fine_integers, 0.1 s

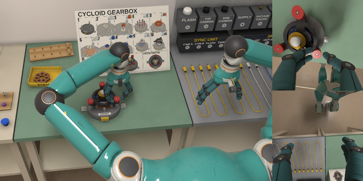R 346 -136 205, 0 0 -100, 0 100 0, 126, tips 0 -75 146, 12 74 147, -12 74 147. L 488 221 91, 0 4 -100, 9 -100 -4, 27, tips 0 22 145, 12 -21 147, -12 -22 147. Base. Camera -420 301 1081, 68 -12 -72, -13 -99 4
34612,-13591,20544,-5,-31416,-4,12610,0,-7488,14559,1151,7363,14674,-1152,7363,14674,48767,22091,9086,-31013,-1360,41,2665,0,2240,14529,1151,-2093,14679,-1152,-2177,14654,0,0,0

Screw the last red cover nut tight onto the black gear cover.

34612,-13588,20544,-8,-31414,-5,12610,0,-7487,14560,1151,7360,14675,-1152,7360,14675,48891,22127,9098,-29709,-9147,107,2672,0,2245,14523,1151,-2131,14678,-1151,-2075,14654,-3,-4,-5
